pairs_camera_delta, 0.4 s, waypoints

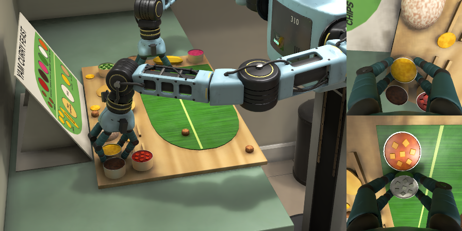R -61 -114 1778, 5 90 44, 98 -13 15, 37, tips 19 -26 131, 19 27 131, -19 26 131, -19 -27 131. L -154 89 1443, -19 81 56, 88 -11 45, 39, tips 19 27 131, 19 -28 131, -19 -28 131, -19 28 131. Base. Camera 843, -3 -86 -51

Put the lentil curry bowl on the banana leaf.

R: position x=+15 y=-49 z=-4 rotation rx=+0.1 ry=+1.6 rz=+0.7 grip=+18 thumb thumb_x=+0 thumb_y=-10 thumb_z=+0 index index_x=+0 index_y=+10 index_z=+0 middle middle_x=+0 middle_y=+10 middle_z=+0 ring ring_x=+0 ring_y=-10 ring_z=+0 | L: position x=+0 y=-17 z=-9 grip=-17 thumb thumb_x=+0 thumb_y=-5 thumb_z=-2 index index_x=+0 index_y=+11 index_z=-3 middle middle_x=+0 middle_y=+10 middle_z=-3 ring ring_x=+0 ring_y=-10 ring_z=-3 | base forward=+0 left=+0 turn_left=+0.0
